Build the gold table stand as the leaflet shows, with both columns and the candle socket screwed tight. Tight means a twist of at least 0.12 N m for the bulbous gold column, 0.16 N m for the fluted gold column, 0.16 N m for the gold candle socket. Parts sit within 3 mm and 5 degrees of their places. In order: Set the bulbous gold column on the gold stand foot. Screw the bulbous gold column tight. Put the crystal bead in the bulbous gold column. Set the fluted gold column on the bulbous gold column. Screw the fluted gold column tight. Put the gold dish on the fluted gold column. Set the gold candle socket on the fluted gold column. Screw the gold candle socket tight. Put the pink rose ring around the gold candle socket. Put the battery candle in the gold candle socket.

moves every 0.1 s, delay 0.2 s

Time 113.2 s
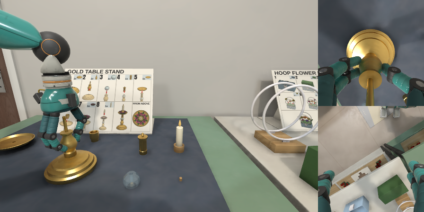C515 R607496257500600500415500552126t500425646i512574647m488574647e616445183 L440551343500600500528500596032t500525645i512476646m488476646e385465301

hold
L500502500500505500500
L500503500500511500500
L500503499500511500500
L500503500500508500500
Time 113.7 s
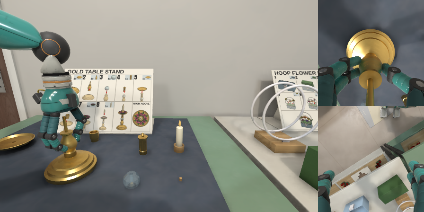C515 R607496257500600500415500552126t500425646i512574647m488574647e616445183 L440552343500600500533500595032t500525644i512475646m488476646e385465301

hold
hold
L500500500500500500500
hold
